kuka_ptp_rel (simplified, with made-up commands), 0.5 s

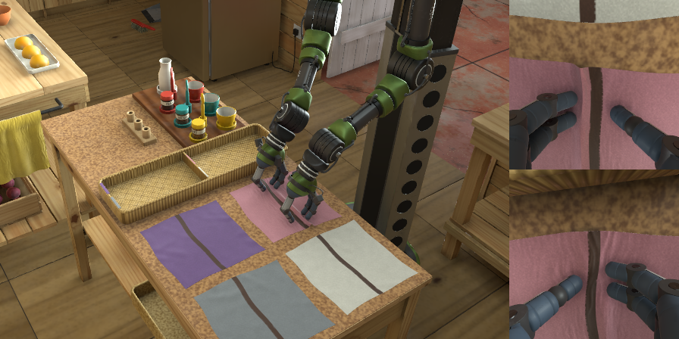R joints -52 26 37 -40 -37 -115, 450 178 16, -1 0 -100, -97 -24 1, 23, tips 0 -20 144, 12 19 145, -12 19 145. L joints 20 -11 85 11 -35 163, 417 335 17, -1 1 -100, 98 17 -1, 32, tips 0 25 145, 12 -25 147, -12 -25 147. Torso joints 806. Base. Camera 1007 1490 1183, -28 -74 -61, -94 34 3

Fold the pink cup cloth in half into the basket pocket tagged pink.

R: PTP_REL {A1 0.00, A2 -0.04, A3 0.06, A4 0.03, A5 -0.01, A6 -0.04}
R: GRIP(14.7)
R: SET_thumb({thumb_x 0.0, thumb_y 2.6, thumb_z -0.2})
R: SET_index({index_x 0.0, index_y -3.3, index_z 0.1})
R: SET_middle({middle_x 0.0, middle_y -3.2, middle_z 0.2})
L: GRIP(17.1)
L: SET_thumb({thumb_x 0.0, thumb_y -2.7, thumb_z -1.4})
L: SET_index({index_x 0.0, index_y 3.4, index_z -0.5})
L: SET_middle({middle_x 0.0, middle_y 1.6, middle_z -0.5})
